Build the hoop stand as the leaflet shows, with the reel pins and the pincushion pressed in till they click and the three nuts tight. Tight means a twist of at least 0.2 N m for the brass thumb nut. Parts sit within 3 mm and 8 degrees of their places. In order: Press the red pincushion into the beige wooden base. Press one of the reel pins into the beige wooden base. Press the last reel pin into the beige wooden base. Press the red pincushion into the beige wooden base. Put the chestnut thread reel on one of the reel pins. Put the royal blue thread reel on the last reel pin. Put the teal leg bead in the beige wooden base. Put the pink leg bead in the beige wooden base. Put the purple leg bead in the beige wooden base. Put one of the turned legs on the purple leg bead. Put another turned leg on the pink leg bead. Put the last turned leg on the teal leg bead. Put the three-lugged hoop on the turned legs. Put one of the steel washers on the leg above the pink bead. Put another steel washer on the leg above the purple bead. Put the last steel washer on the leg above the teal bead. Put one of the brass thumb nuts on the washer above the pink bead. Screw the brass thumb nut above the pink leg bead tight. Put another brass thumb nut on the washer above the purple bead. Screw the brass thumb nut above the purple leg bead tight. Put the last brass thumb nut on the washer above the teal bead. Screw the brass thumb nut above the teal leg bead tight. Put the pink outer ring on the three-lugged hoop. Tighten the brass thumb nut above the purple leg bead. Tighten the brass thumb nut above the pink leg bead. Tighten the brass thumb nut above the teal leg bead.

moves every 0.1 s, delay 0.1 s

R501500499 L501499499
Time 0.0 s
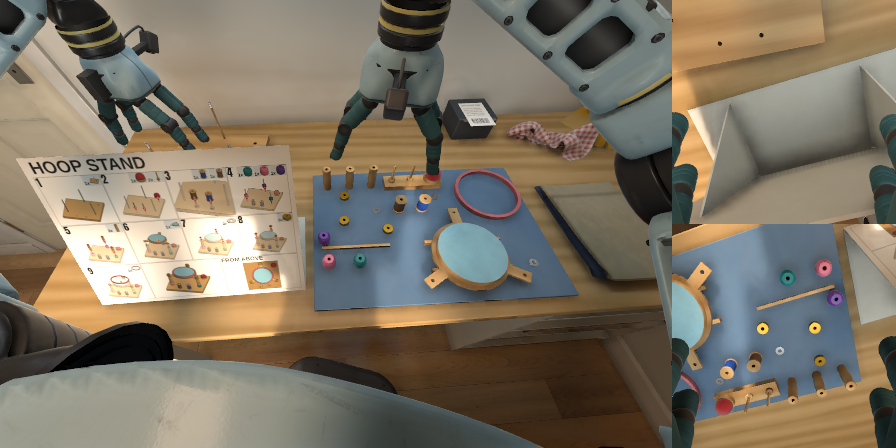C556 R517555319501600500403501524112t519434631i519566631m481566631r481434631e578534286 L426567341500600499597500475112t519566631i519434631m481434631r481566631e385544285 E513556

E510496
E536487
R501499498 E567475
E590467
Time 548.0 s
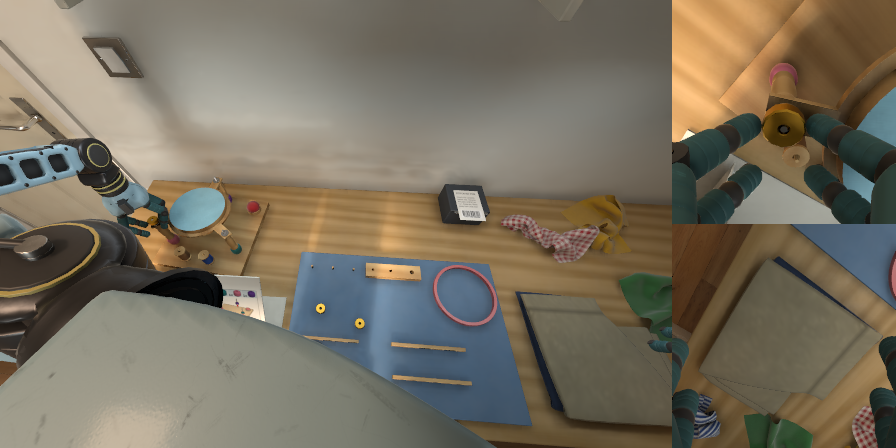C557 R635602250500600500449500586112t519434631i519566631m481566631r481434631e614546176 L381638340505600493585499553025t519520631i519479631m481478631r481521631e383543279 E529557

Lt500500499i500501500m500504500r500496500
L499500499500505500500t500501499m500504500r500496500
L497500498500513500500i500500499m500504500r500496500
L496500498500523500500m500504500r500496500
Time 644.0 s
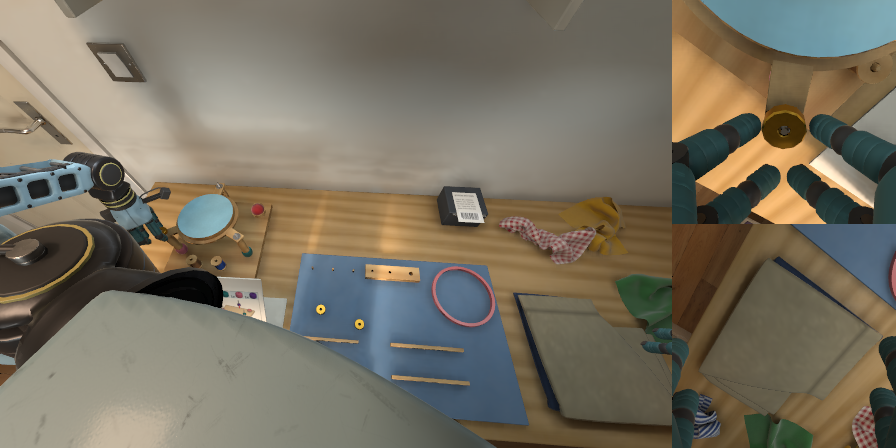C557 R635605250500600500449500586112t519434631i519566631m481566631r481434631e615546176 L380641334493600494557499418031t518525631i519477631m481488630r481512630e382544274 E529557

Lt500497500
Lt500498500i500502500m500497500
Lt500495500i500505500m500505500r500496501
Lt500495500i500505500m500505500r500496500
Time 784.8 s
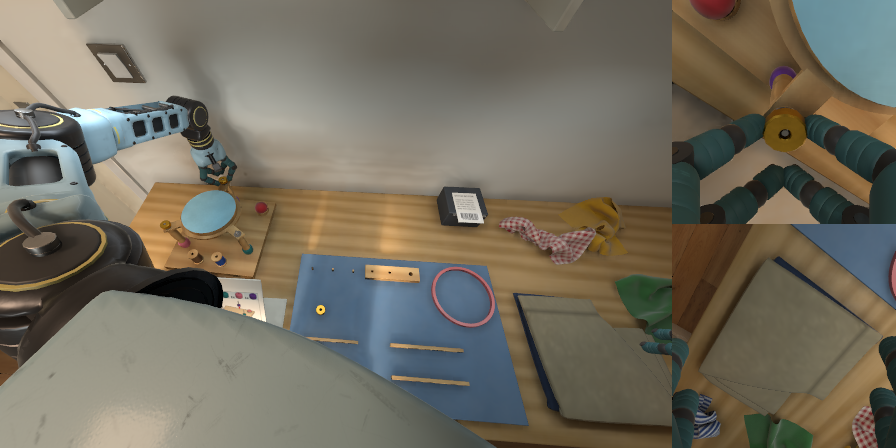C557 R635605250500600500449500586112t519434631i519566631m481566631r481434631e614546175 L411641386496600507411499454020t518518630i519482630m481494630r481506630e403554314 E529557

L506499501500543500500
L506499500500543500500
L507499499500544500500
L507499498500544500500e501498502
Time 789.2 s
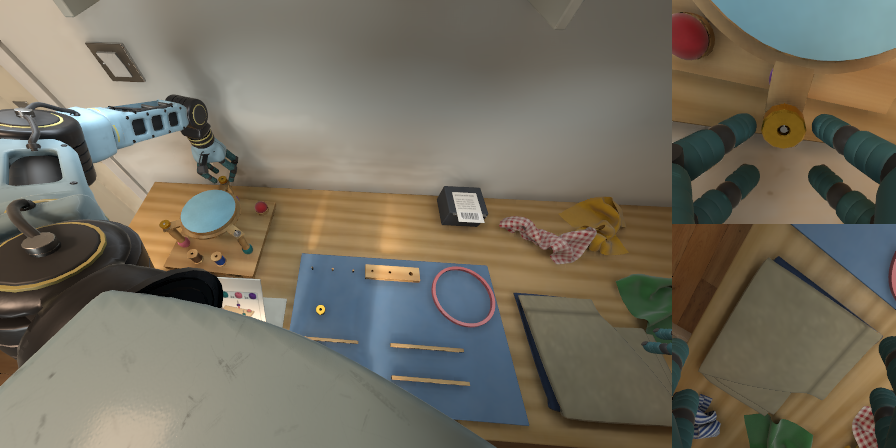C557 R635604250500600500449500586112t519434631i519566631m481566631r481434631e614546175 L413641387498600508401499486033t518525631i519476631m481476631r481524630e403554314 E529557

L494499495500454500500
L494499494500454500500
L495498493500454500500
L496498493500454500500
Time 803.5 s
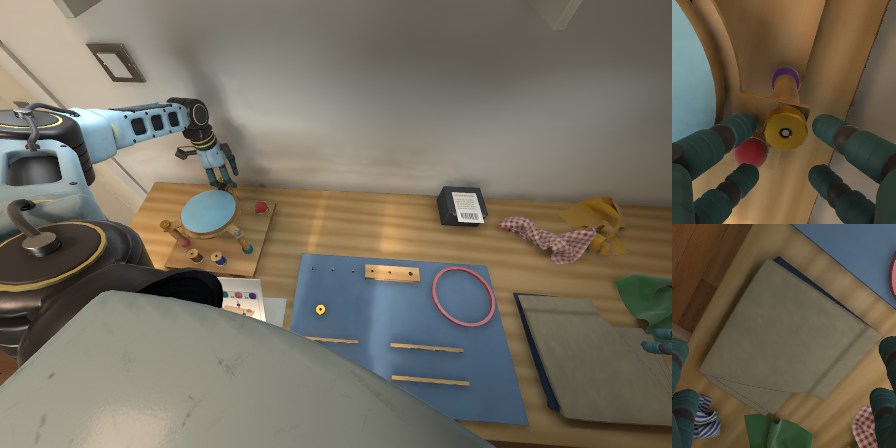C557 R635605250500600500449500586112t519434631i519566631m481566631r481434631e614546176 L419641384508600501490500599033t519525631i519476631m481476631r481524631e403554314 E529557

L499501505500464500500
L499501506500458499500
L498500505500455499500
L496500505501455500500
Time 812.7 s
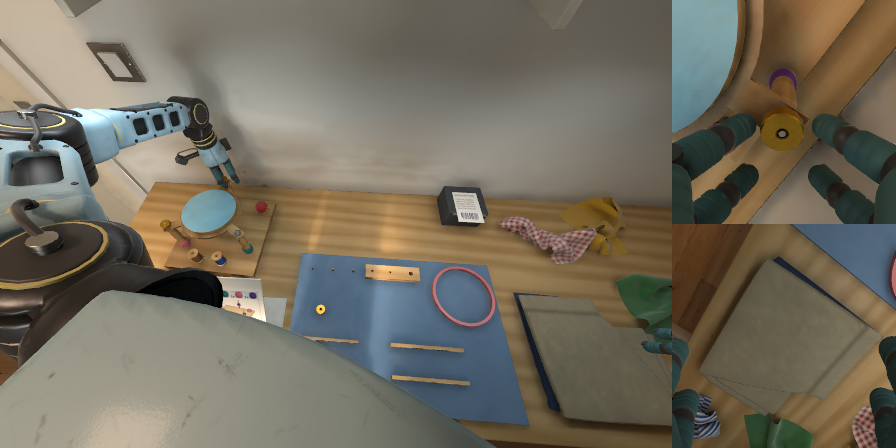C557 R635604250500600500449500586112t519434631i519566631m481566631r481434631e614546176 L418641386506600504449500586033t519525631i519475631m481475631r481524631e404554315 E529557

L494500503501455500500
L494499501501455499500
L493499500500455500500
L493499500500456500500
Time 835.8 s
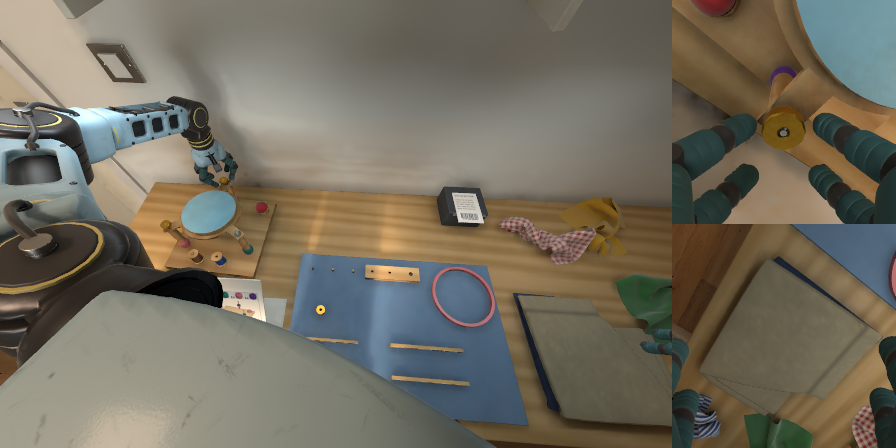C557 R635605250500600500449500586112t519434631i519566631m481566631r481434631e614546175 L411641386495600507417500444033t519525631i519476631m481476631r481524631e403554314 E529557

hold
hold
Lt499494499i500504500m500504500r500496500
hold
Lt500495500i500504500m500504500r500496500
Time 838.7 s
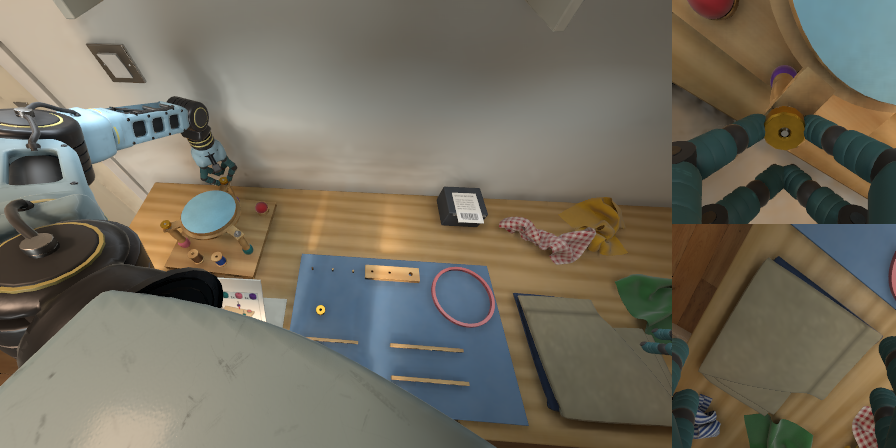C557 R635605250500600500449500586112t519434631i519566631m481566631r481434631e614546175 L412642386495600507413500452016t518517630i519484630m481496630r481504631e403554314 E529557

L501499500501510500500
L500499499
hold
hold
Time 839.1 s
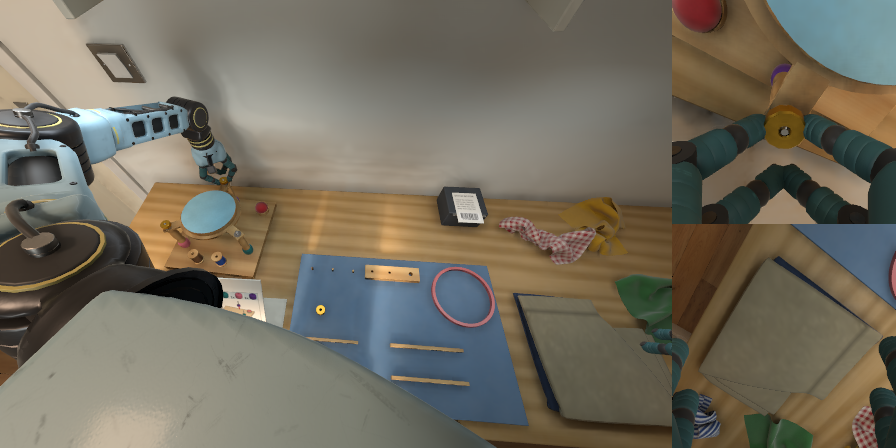C557 R635605250500600500449500586112t519434631i519566631m481566631r481434631e614546175 L412642387497600509406500465016t519516630i519484630m481496630r481504631e403554314 E529557

Lt500496499i500506498m500507497r500493497
Lt500501500i500501500m500501500r500501500
Lt500502500i500498500m500498500r500502500
Lt500504500i500496500m500496500r500504500
Lt500511501i500490500m500484500r500515500
Li500489500m500482500r500518500
Lt500504500i500495500
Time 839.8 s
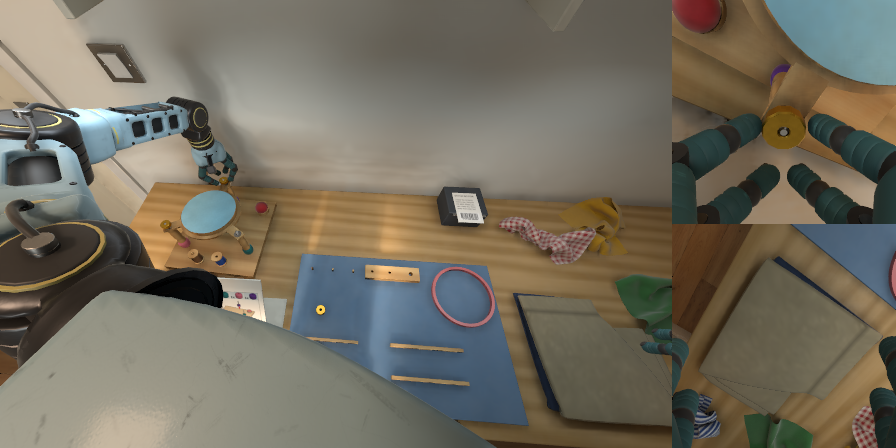C557 R635605250500600500449500586112t519434631i519566631m481566631r481434631e614546175 L412642387497600509406500465031t519525631i519477631m481486631r481514631e403554314 E529557

Lt500498500i500500501
Li500502500
Lt500499500
Lm500499500r500501500
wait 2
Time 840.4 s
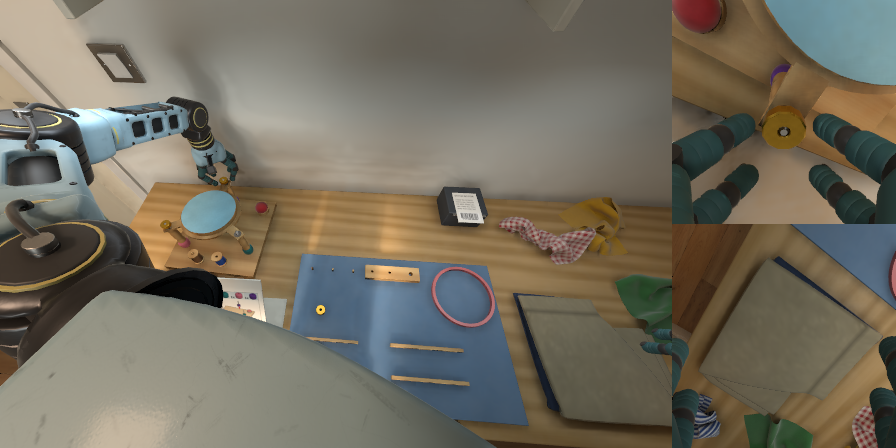C557 R635605250500600500449500586112t519434631i519566631m481566631r481434631e614546175 L412642387497600509406500465034t519525631i519475631m481475631r481525631e403554314 E529557

Lt500496500i500504500m500505500r500495500
hold
Lt500496500i500504500r500495500
Lt500496500i500504500m500505500r500495500
Lt500496500i500504500m500505500r500495500
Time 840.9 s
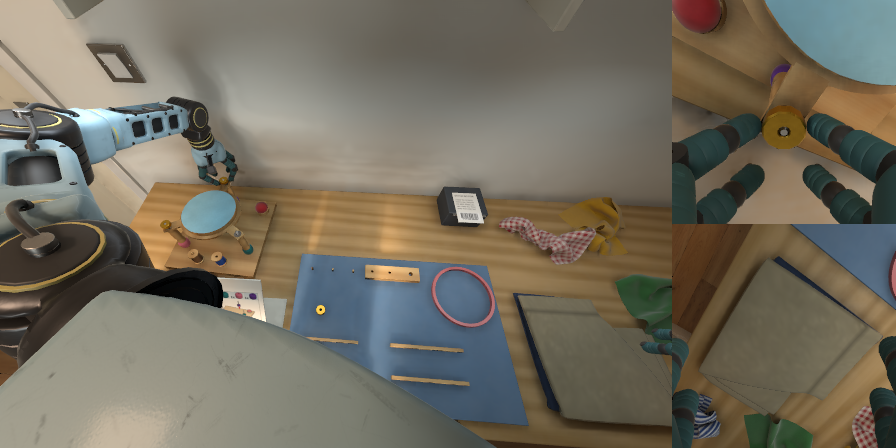C557 R635605250500600500449500586112t519434631i519566631m481566631r481434631e614546175 L412642387497600509406500465026t519521631i519479631m481480631r481520631e403554314 E529557

Lt500496500i500504500m500505500r500495500
Lt500501500i500499500m500505500r500495500
Li500499500m500505500r500495500
Lm500505500r500495500
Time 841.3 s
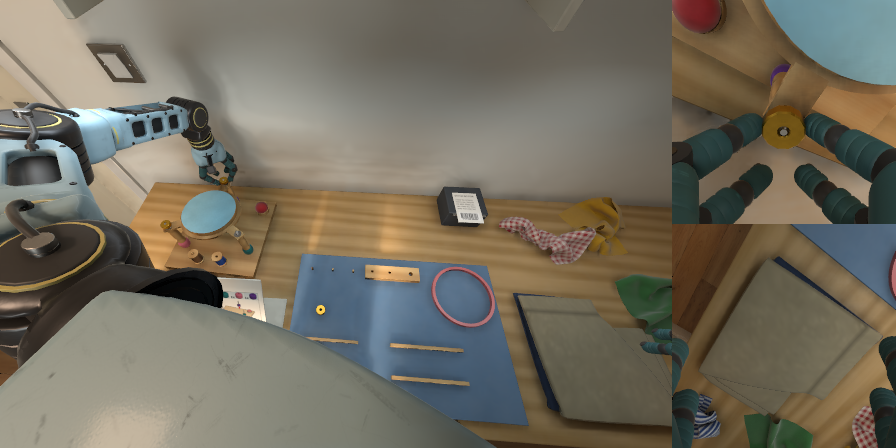C557 R635605250500600500449500586112t519434631i519566631m481566631r481434631e614546175 L412642387497600509406500465023t519520631i519480631m481486631r481514631e403554314 E529557

Lm500505500r500495500
Lm500505500r500495500
Lm500505500r500495500
Lm500505500r500495500
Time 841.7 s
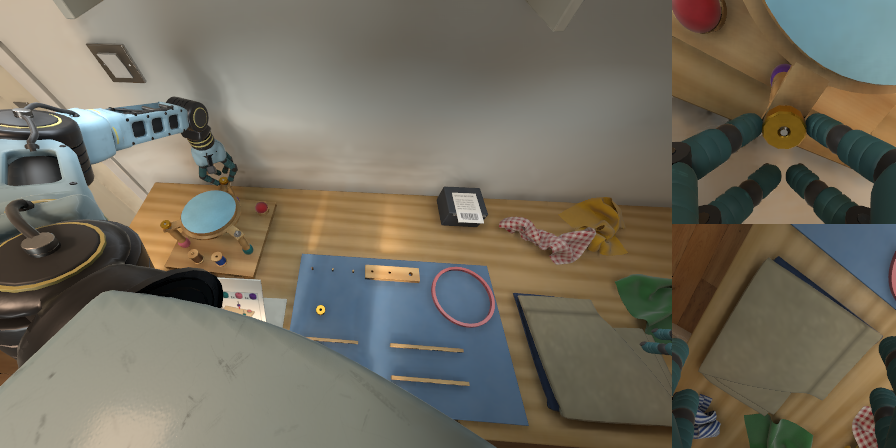C557 R635605250500600500449500586112t519434631i519566631m481566631r481434631e614546175 L412642387497600509406500465024t519520631i519480631m481491631r481508631e403554314 E529557

Lt500496499i500507498m500506497r500494497
Lt500486495i500521492m500518490r500482489
Lt499500500i500501500m500502499r500498499
Lt500492498i500513496m500514494r500486494
Lt500484493i500525488m500525485r500474485
Lt500478490i500533482m500532478r500467477
hold
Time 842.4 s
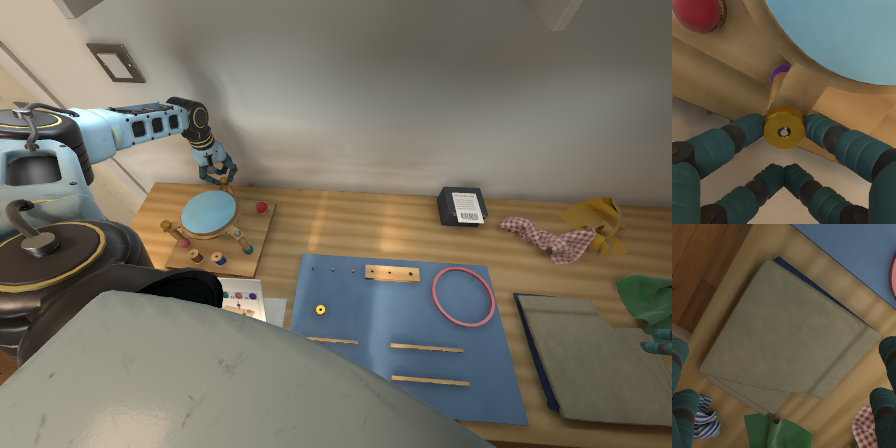C557 R635605250500600500449500586112t519434631i519566631m481566631r481434631e614546175 L412642387497600509406500465019t519517630i519482631m481495631r481505631e403554314 E529557

hold
L503499499500520500500
L505499500500536501500
L505499499500536501500
L504499499500525500500t500484494i500526488m500525485r500475485
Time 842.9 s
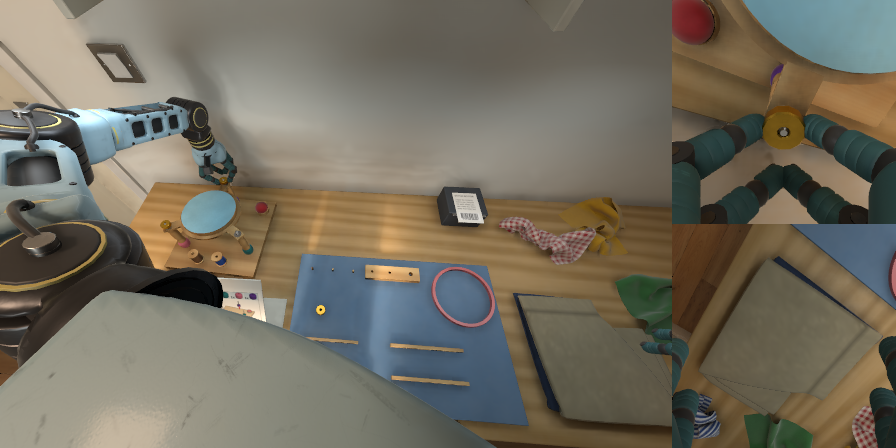C557 R635605250500600500449500586112t519434631i519566631m481566631r481434631e614546175 L413642387498600509401500485018t519517630i519482631m481495631r481504631e403554313 E529557

L502499498500514500500t500495498i500509497m500509496r500491496
L501499498500508500500t500501500i500499500m500499500r500501500
Lt499503500i500497500m500497500r500503500
Lt499504500i500495500m500495500r500505500
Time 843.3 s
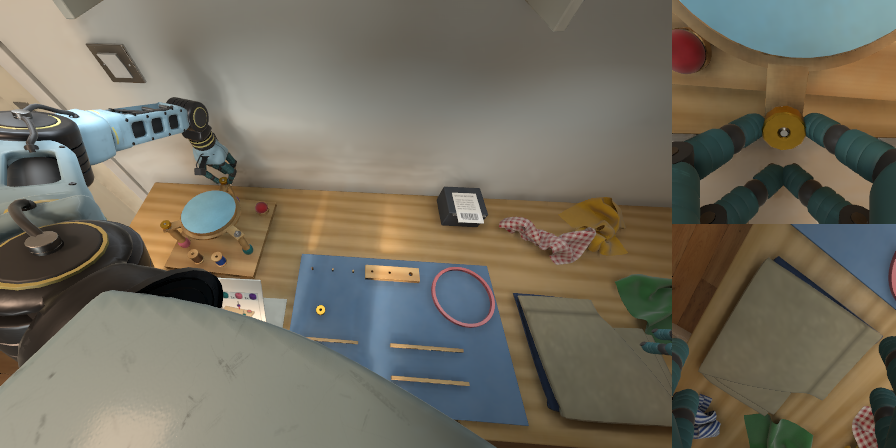C557 R635605250500600500449500586112t519434631i519566631m481566631r481434631e614546175 L414642387500600509400499508021t519518630i519481631m481494631r481506631e402554313 E529557

Lt499510501i500491500m500483500r500517500
Lr500517500
Lt500502501i500498500
Li500502500
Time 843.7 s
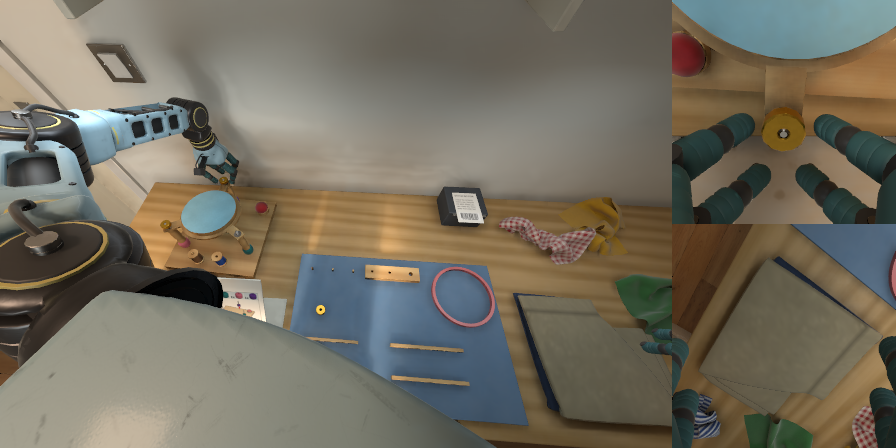C557 R635605250500600500449500586112t519434631i519566631m481566631r481434631e614546175 L414642387500600509400499509038t518527631i519473631m481481631r481519631e403554313 E529557

L500499500t500497500
Lt500494500i500505500m500505500r500495500
Li500505500
Lt500494500i500505500m500505500r500495500
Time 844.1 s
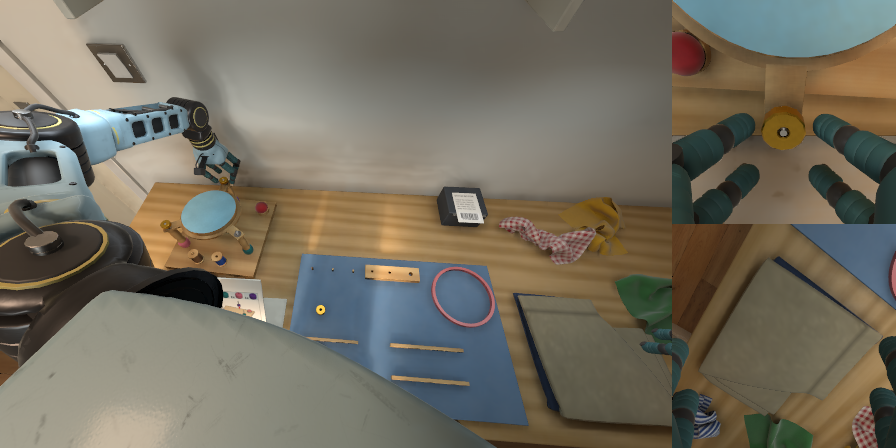C557 R635605250500600500449500586112t519434631i519566631m481566631r481434631e614546175 L414642388500600509400499509032t518524631i519475631m481477631r481524631e403554314 E529557

Lt500494500i500505500m500505500r500495500
Lt500494500i500505500m500505500r500495500
Lt500500499i500501500m500505500r500495500
Lm500505500r500495500
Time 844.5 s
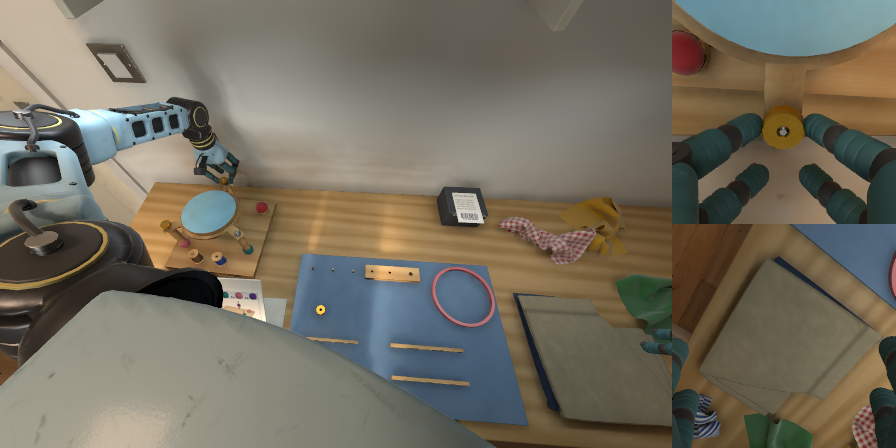C557 R635605250500600500449500586112t519434631i519566631m481566631r481434631e614546175 L414642388500600509400499509022t518518632i519480631m481483631r481517631e403554314 E529557

Lt500500499i500500499m500505500r500495500
Lm500505500r500495500
Lt500499500m500505500r500495500
Lm500505500r500495500
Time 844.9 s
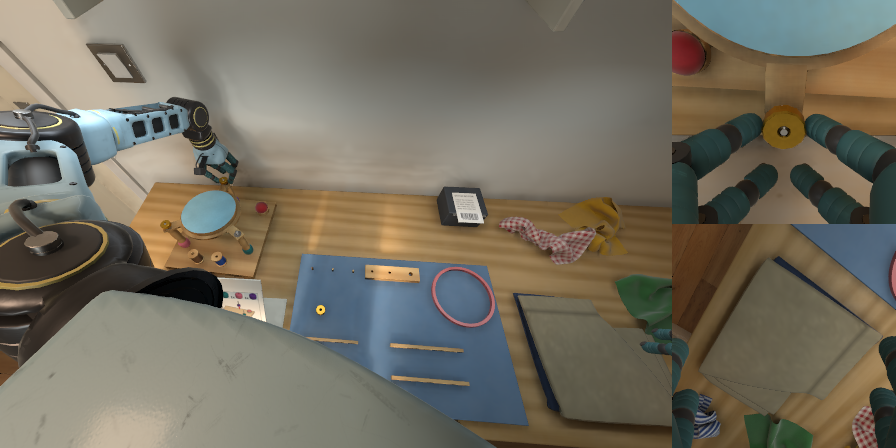C557 R635605250500600500449500586112t519434631i519566631m481566631r481434631e614546175 L414642388500600509400499509024t518520631i519479631m481489631r481511631e403554314 E529557

Lm500505500r500495500
Lt500498499i500503499m500503498r500497498
Lt500494498i500509498m500507496r500493496
Lt500491497i500514496m500512493r500488493
Lt500490497i500514496m500513494r500487494
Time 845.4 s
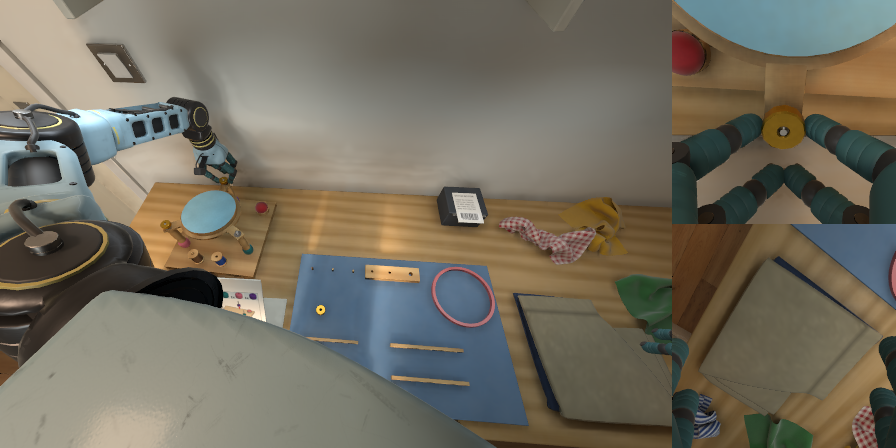C557 R635605250500600500449500586112t519434631i519566631m481566631r481434631e614546175 L414642388500600509400499509022t518519631i519481631m481494630r481506630e403554314 E529557

Lm500512494
L500499499i500513495
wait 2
L502499499500508500500
L503499499500515500500
L504499498500520500500
L504499498500520500500t500494498i500509497m500508496r500492496
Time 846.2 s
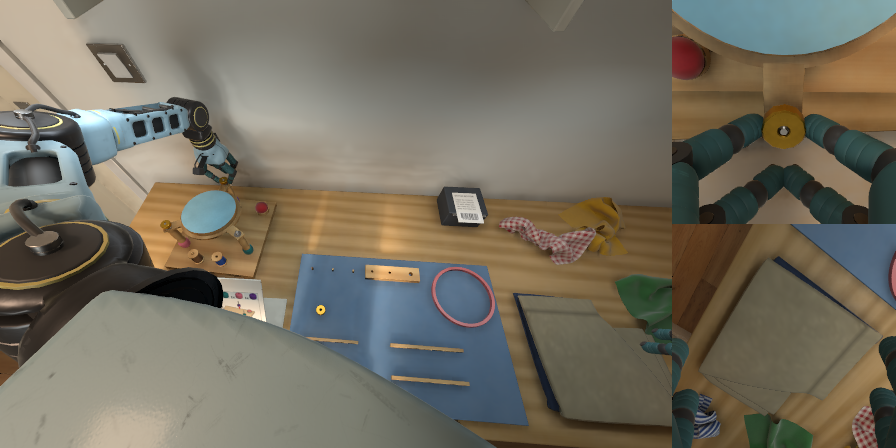C557 R635605250500600500449500586112t519434631i519566631m481566631r481434631e614546175 L415642388501600509402499517021t519518631i519481630m481494630r481506630e403554314 E529557

L502499498500515500500t500496499i500505499m500504498r500496498
L501499498
hold
Lm500505498
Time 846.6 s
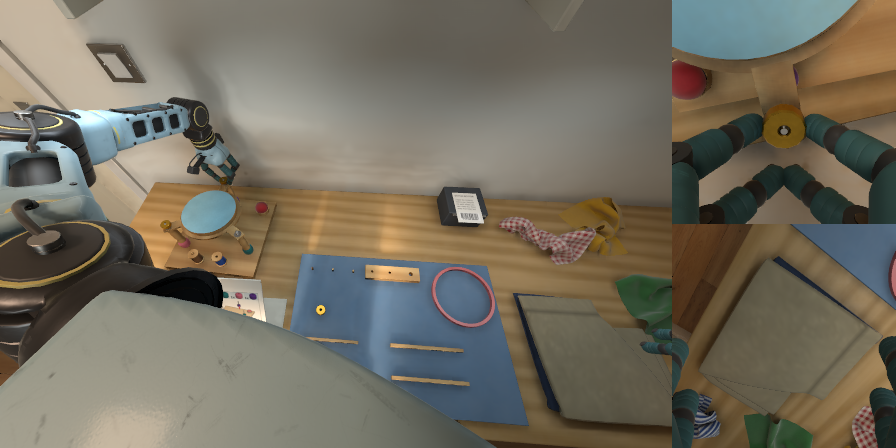C557 R635605250500600500449500586112t519434631i519566631m481566631r481434631e614546175 L416642388503600509407499536021t519518631i519481631m481494630r481506630e403555314 E529557

hold
Lt500494498i500508497m500508497r500493497
Lt500490497i500514495m500513494r500487494
Lt500487496i500518493m500517491r500483491
Lt500487495i500519492m500518490r500482490
Lt500486495i500520492m500519490r500481490
Li500521491m500519489r500481489
Lm500520489r500480489
Lt500485494i500522490m500520488r500480488
Lt500483493i500525488m500523486r500477486
Lt500481492i500528486m500526483r500474483
Lt500478489i500532482m500529479r500470479
L501499498500504500500
L501499498500507500500t500478490m500529479
L501499498500506500500t500479490
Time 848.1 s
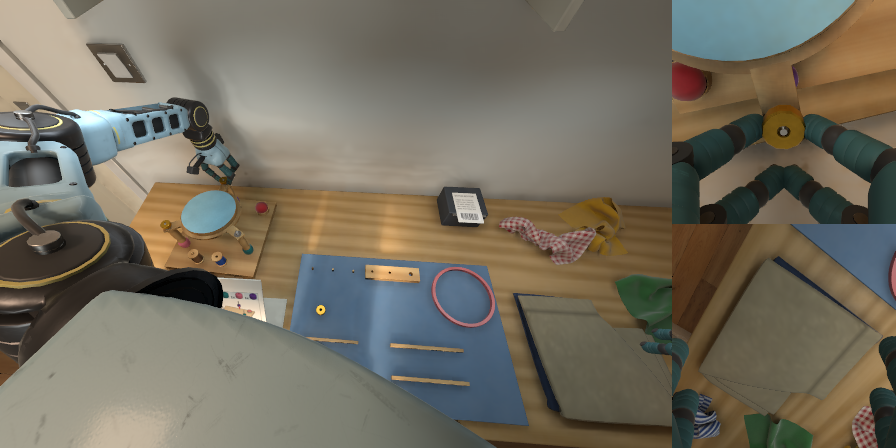C557 R635605250500600500449500586112t519434631i519566631m481566631r481434631e614546175 L416642388503600509407499537018t519517630i519482630m481495630r481505630e403555314 E529557

L501499498
hold
hold
L501499498500504500500
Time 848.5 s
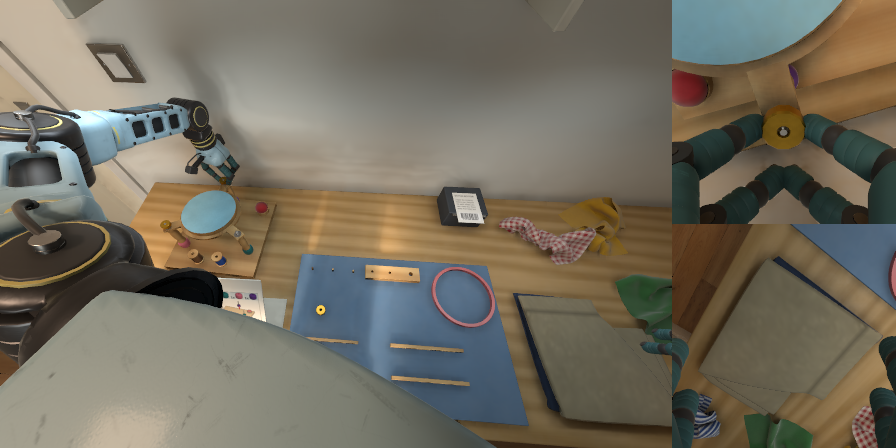C557 R635605250500600500449500586112t519434631i519566631m481566631r481434631e614546175 L416642387503600508409499542018t519517630i519482630m481495630r481505630e403555313 E529557

L501499498500507500500
L501499498500507500500
hold
hold
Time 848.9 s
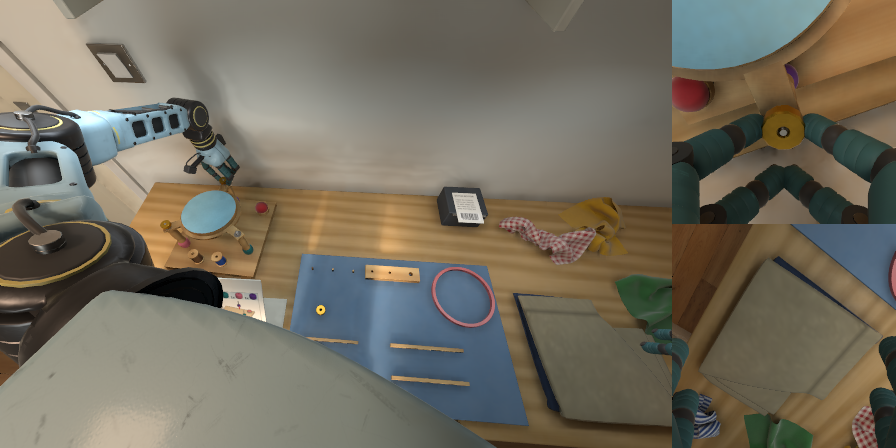C557 R635605250500600500449500586112t519434631i519566631m481566631r481434631e614546175 L416642387504600508412500548018t519517630i519482630m481495630r481505630e403555314 E529557

hold
L501499498500503500500
L501499498500505500500
L501499498500505500500
hold
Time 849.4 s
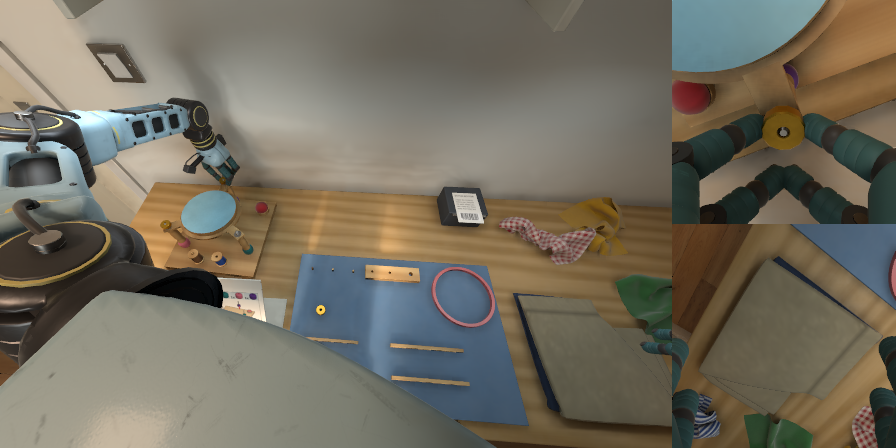C557 R635605250500600500449500586112t519434631i519566631m481566631r481434631e614546175 L416642387504600508414500551018t519517630i519482630m481495630r481505630e403555313 E529557

Li501532482
Li501532482
Li501532482
Lt499484494i501525488m500523486r500477486
Lt500494498i500509497m500508496r500492496
Lt500501500i500499500m500499500r500501500
Lt500503500i500497500m500497500r500503500
Lt500504500i500495500m500495500r500505500
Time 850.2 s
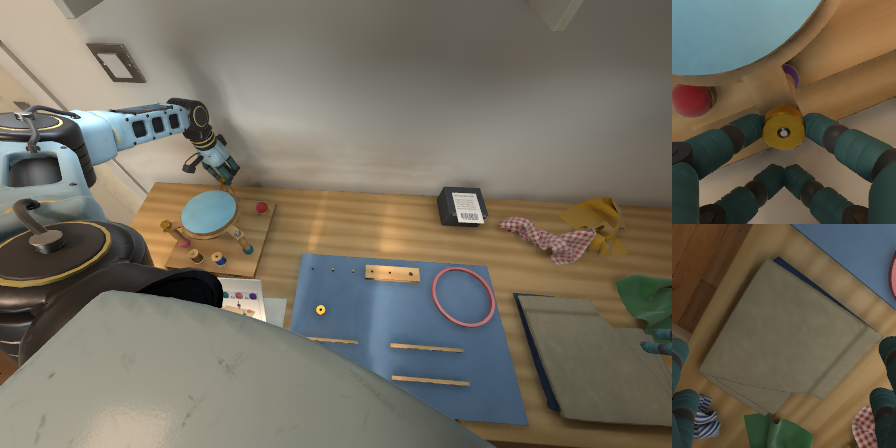C557 R635605250500600500449500586112t519434631i519566631m481566631r481434631e614546175 L417642387504600508415500553021t520518630i519481630m481494630r481506630e403555314 E529557

Lt499509500i500490500m500484500r500516500
Lt499509501i500493501m500484501r500516501
Lt499503501i500499501
Lt500498500m500493500
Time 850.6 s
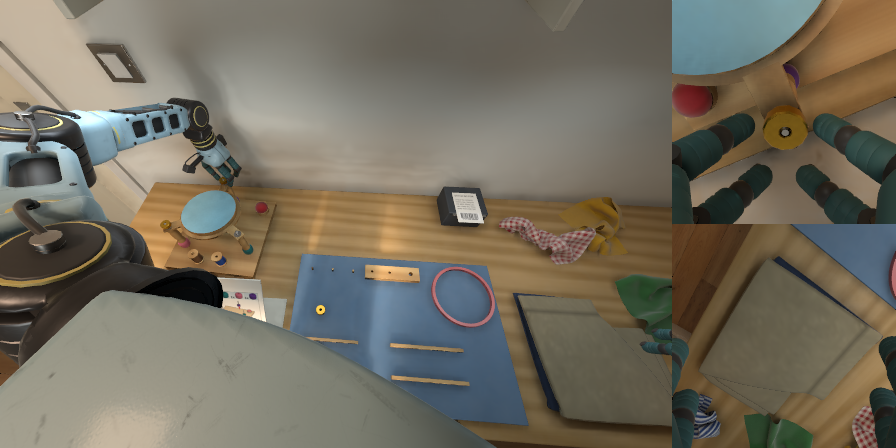C557 R635605250500600500449500586112t519434631i519566631m481566631r481434631e614546175 L417642387504600508415500553037t519527631i519473631m481482631r481519631e403555314 E529557

Lt500497500i500502500
hold
Lr500501500
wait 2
L499498499
Lt500495500i500505500m500504500r500495500
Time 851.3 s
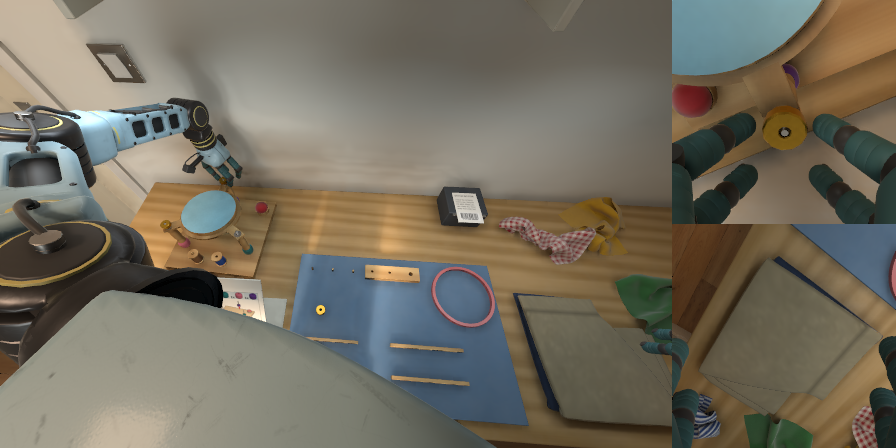C557 R635605250500600500449500586112t519434631i519566631m481566631r481434631e614546175 L416642387504600508415500553034t519525631i519475631m481475631r481525631e403555314 E529557

hold
Lt500495500i500505500m500504500r500495500
L500499499t500495500i500505500m500504500r500495500
Lt500495500i500505500m500504500r500495500
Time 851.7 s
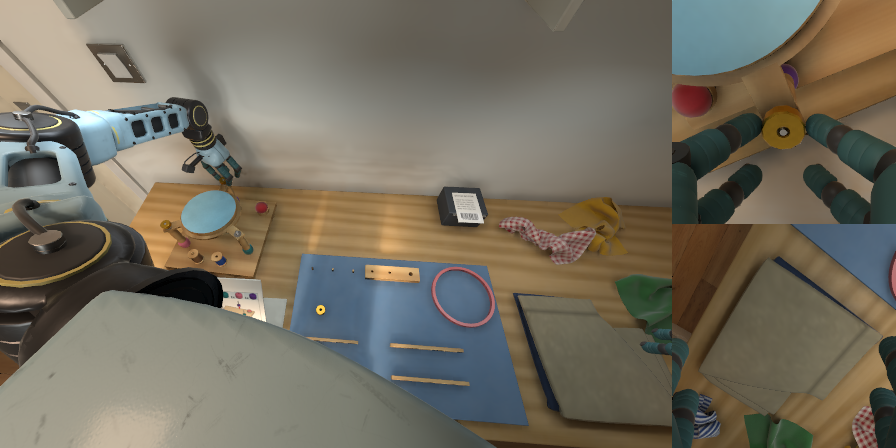C557 R635605250500600500449500586112t519434631i519566631m481566631r481434631e614546175 L416641387504600508415500553024t519520631i519479631m481478631r481520631e403555314 E529557

Lt500499500i500501500m500504500r500495500
Lm500504501r500495500
Lt500500499i500500499m500504500r500495500
Lm500505500r500495500
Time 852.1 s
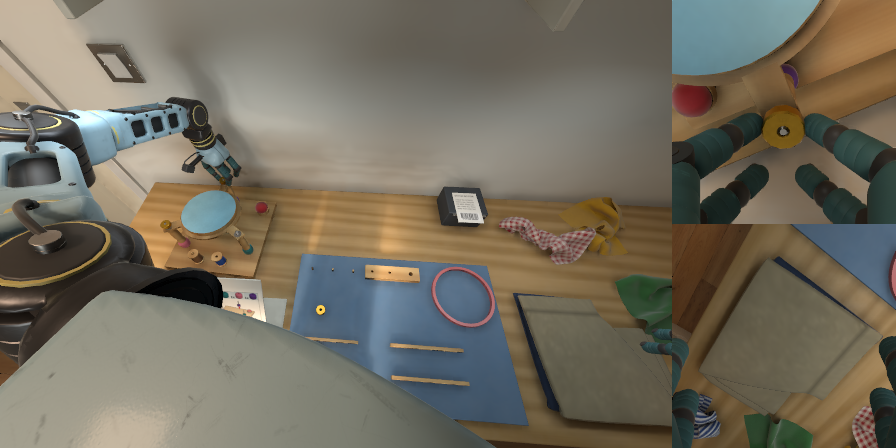C557 R635605250500600500449500586112t519434631i519566631m481566631r481434631e614546175 L416641387504600508415500553023t519519632i519480632m481483631r481515631e403555314 E529557

Lm500505500r500495500
Lm500505500r500495500
Lm500505500r500495500
Lm500505500r500495500
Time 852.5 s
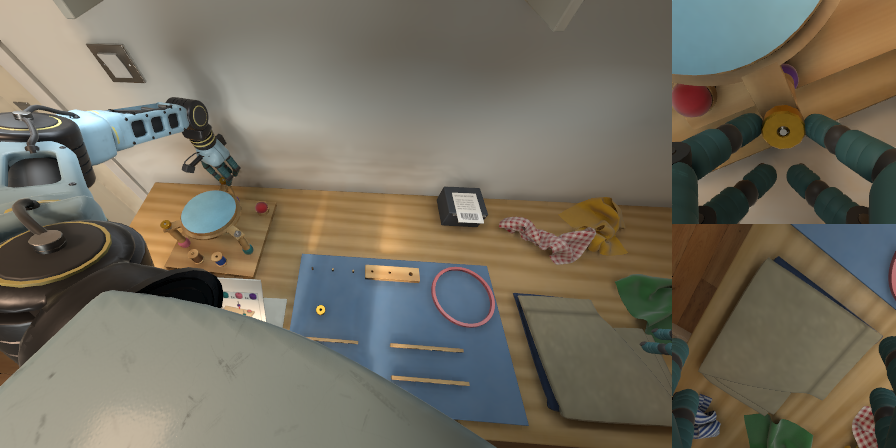C557 R635605250500600500449500586112t519434631i519566631m481566631r481434631e614546175 L416641387504600508415500553023t519519631i519480631m481488631r481509631e403555313 E529557

Lm500505500
Lm500503500r500499500
Lt500496499i500506498m500505497r500494497
Lt500493498i500512496m500510494r500488494
Lt500490497i500515495m500514493r500485492
hold
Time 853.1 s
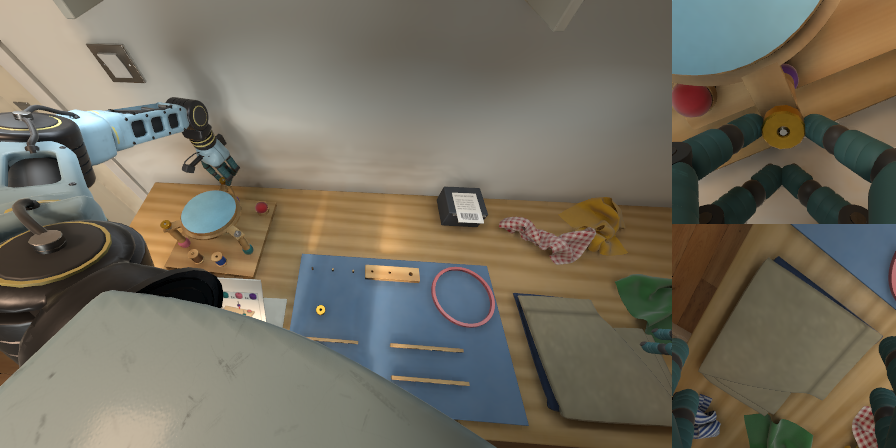C557 R635605250500600500449500586112t519434631i519566631m481566631r481434631e614546175 L416641387504600508415500553020t519518631i519481631m481493630r481504631e403555313 E529557

hold
L501498498500507500500
L502498497500515500500i500514495
L502499497500520500500
L503499497500521500500
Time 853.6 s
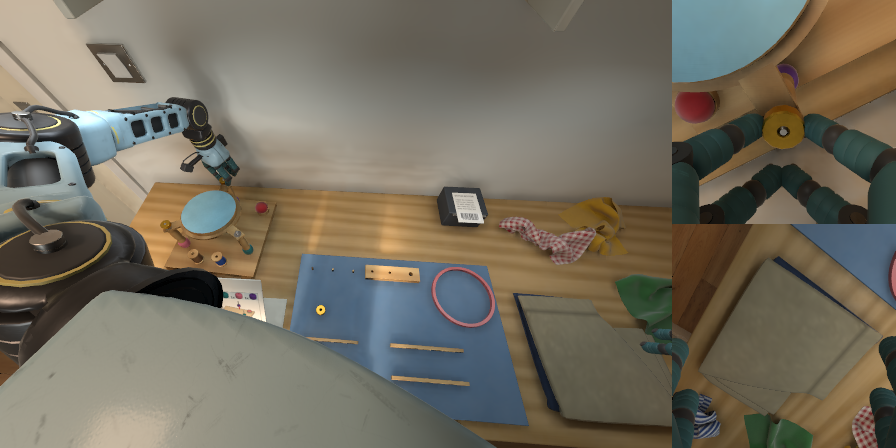C557 R635605250500600500449500586112t519434631i519566631m481566631r481434631e614546175 L417641387505600507422500562020t519518631i519481631m481493630r481504631e403555313 E529557

L503499496500521500500
L503499497501520500500
L503499498501514500500
hold
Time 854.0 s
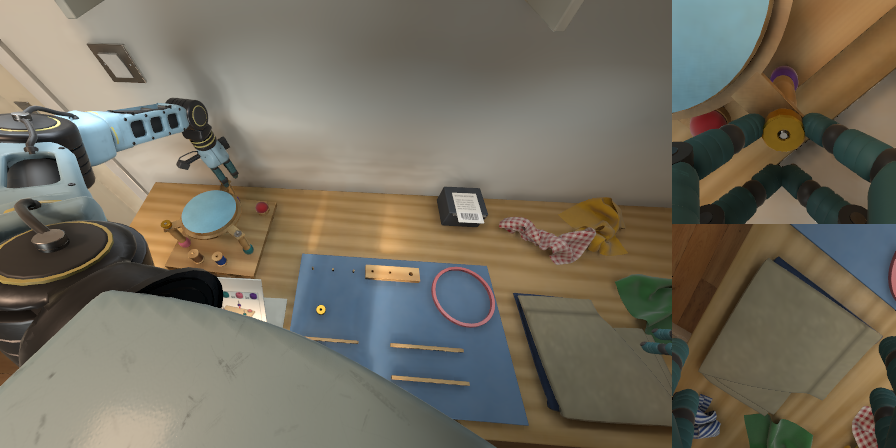C557 R635605250501600500449500586112t519434631i519566631m481566631r481434631e614546176 L418641386507600506439499580018t519517631i519482630m481494630r481504630e403555313 E529557

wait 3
Lt499486494i500521491m500521488r500479487
Lt499479490i500530484m500529480r500470479
Li500531483m500530479r500470478
Lt500479490
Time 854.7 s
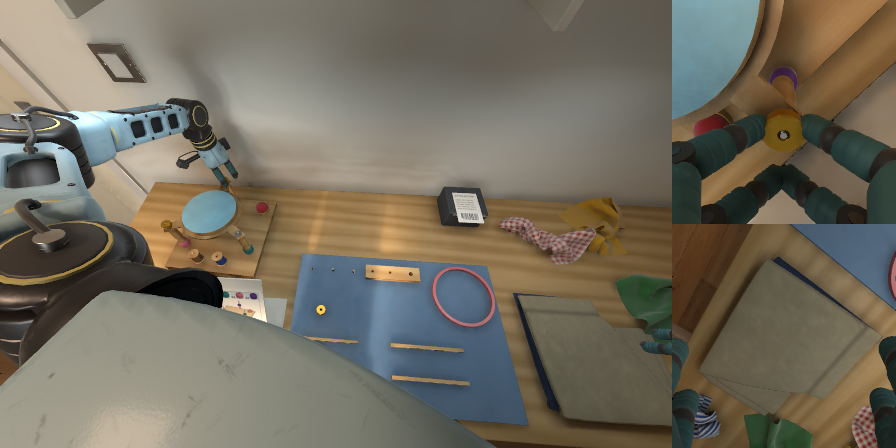C557 R635605250501600500449500586112t519434631i519566631m481566631r481434631e615546176 L418642386507600506442499582015t519515630i519484630m481495630r481502630e403555313 E529557

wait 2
Lt499490496i500516493m500516491r500484491
Lt499500500i500501500m500499500r500499500
Lt500502500i500498500m500498500r500502500
Lt500504500i500496500m500496500r500504500
Lt500510500i500490500m500486500r500516500
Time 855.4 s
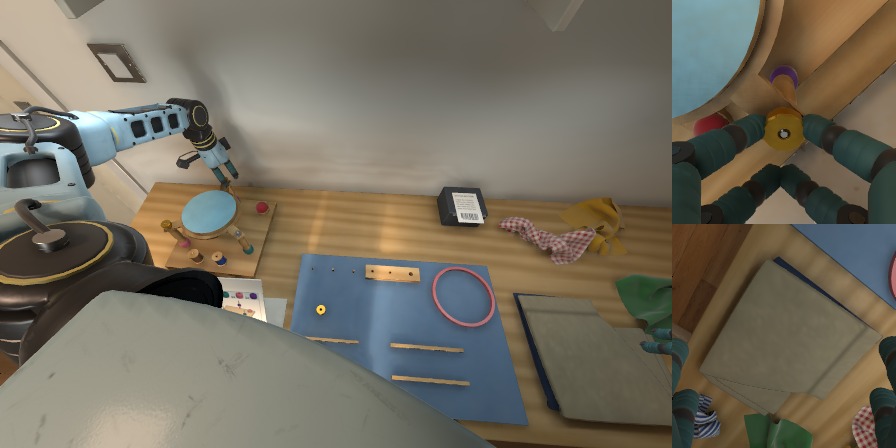C557 R635605250500600500449500586112t519434631i519566631m481566631r481434631e615546176 L418641386507600506442499582018t519517630i519483630m481492631r481504630e403555313 E529557

Lt500512500i500488500m500485500r500519500
Lt500507501i500493501m500487501
Lt500499501i500500501r500509501
hold
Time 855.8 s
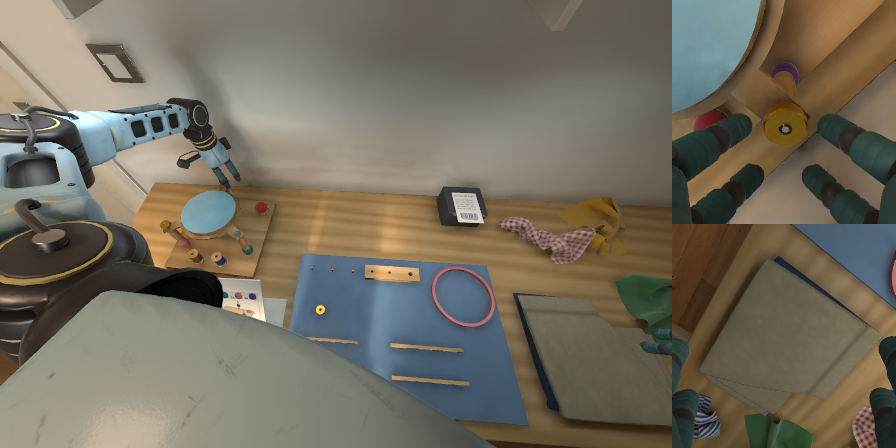C557 R635605250500600500449500586112t519434631i519566631m481566631r481434631e614546175 L418641386507600506442499582039t519528630i519473631m481478631r481521631e402555313 E529557

Lm500498500r500502500
hold
Lr500501500
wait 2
L499501499
Lt500495500i500505500m500505500r500495500
L499501499
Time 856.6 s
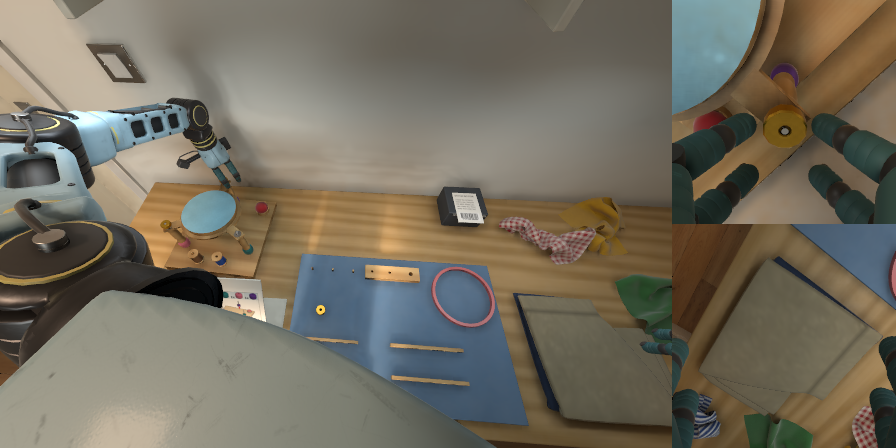C557 R635605250500600500449500586112t519434631i519566631m481566631r481434631e614546175 L418641386507600506442499582033t519524631i519475631m481475631r481524631e402555313 E529557

Lt500495500i500506500m500505500r500495500
L500500499t500495500i500506500m500505500r500495500
Lt500495500i500503500m500505500r500495500
Lt500495500i500500499m500505500r500495500
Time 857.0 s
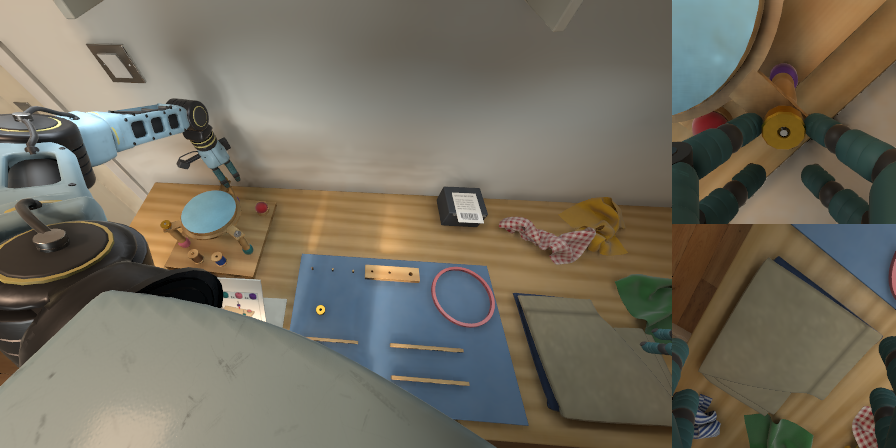C557 R635605250500600500449500586112t519434631i519566631m481566631r481434631e614546176 L418642386507600506442499581023t519519631i519480632m481481631r481519631e402555313 E529557

Lt500494500i500500499m500505500r500495500
Lt500499500m500505500r500495500
Lm500505500r500495500
Lm500505500r500495500
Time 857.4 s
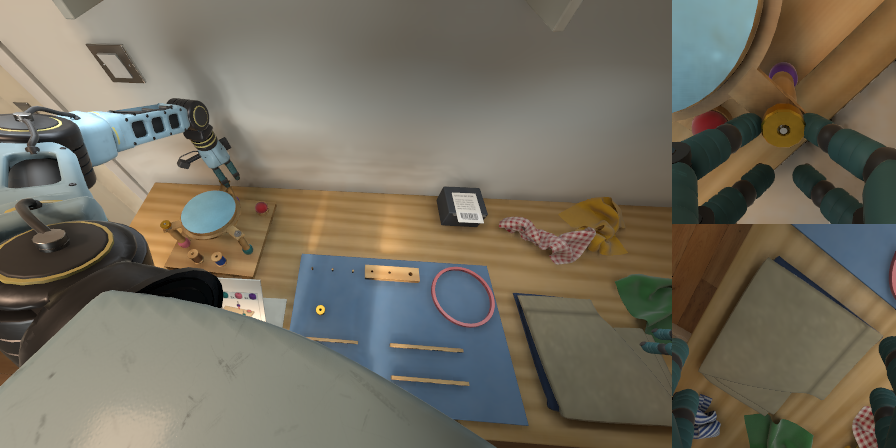C557 R635605250500600500449500586112t519434631i519566631m481566631r481434631e614546175 L418642386507600506442499582020t519516632i519479631m481487631r481513631e402555313 E529557

Lm500505500r500495500
Lm500505500r500495500
Lt500495499i500506499m500505498r500495498
Lt500485495i500520493m500517491r500483491
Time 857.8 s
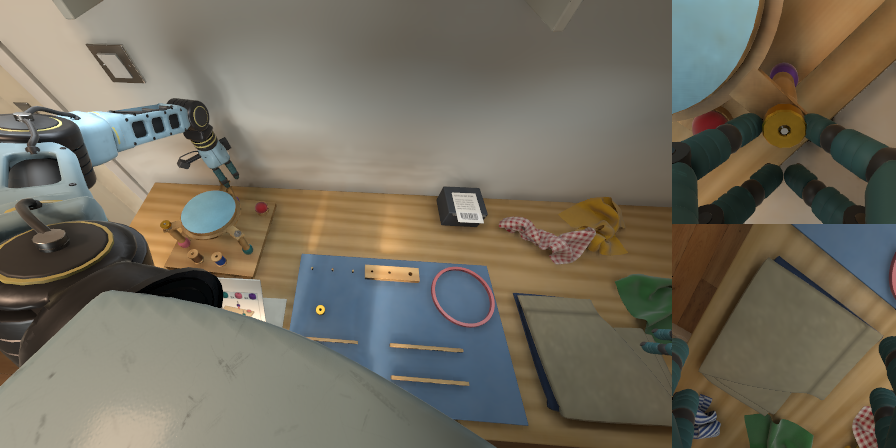C557 R635605250500600500449500586112t519434631i519566631m481566631r481434631e614546175 L418642386507600506442499582021t519517632i519479631m481492631r481507631e402555313 E529557

L499500499500500499500t500478489i500531485m500528481r500472481
Lt500476487i500533482m500530479r500470479
hold
L500501499t500478489
